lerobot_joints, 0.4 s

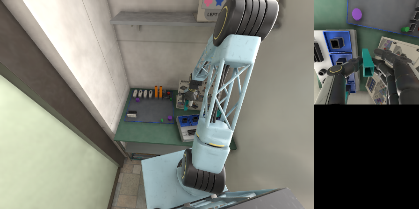R joints 25 31 3 120 -3 25 -11, 585 -217 186, 5 -1 -100, 99 -16 6, 17, tips 0 -21 176, 30 28 178, 0 19 179, -30 28 178. Torso joints 605. Base. Camera 15 186 951, 62 -14 -77, -22 -98 0
{"j1.pos": 25.4, "j2.pos": 31.5, "j3.pos": 3.2, "j4.pos": 120.5, "j5.pos": -2.6, "j6.pos": 25.0, "j7.pos": -11.4, "grip.pos": 11, "thumb_x.pos": 0.0, "thumb_y.pos": -21.4, "thumb_z.pos": 175.9, "index_x.pos": 30.3, "index_y.pos": 28.0, "index_z.pos": 178.3, "middle_x.pos": 0.0, "middle_y.pos": 18.6, "middle_z.pos": 179.0, "ring_x.pos": -30.3, "ring_y.pos": 27.9, "ring_z.pos": 178.5, "t1.pos": 604.9, "forward.pos": 0.0, "left.pos": 0.0, "turn_left.pos": 0.0}

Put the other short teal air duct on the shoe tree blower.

{"j1.pos": 40.7, "j2.pos": 26.4, "j3.pos": 6.6, "j4.pos": 123.7, "j5.pos": -3.8, "j6.pos": 27.8, "j7.pos": -25.2, "grip.pos": 1, "thumb_x.pos": 0.0, "thumb_y.pos": -11.6, "thumb_z.pos": 172.5, "index_x.pos": 30.3, "index_y.pos": 27.9, "index_z.pos": 178.4, "middle_x.pos": 0.0, "middle_y.pos": 5.5, "middle_z.pos": 174.1, "ring_x.pos": -30.3, "ring_y.pos": 27.8, "ring_z.pos": 178.5, "t1.pos": 605.2, "forward.pos": -0.1, "left.pos": 0.0, "turn_left.pos": 0.0}
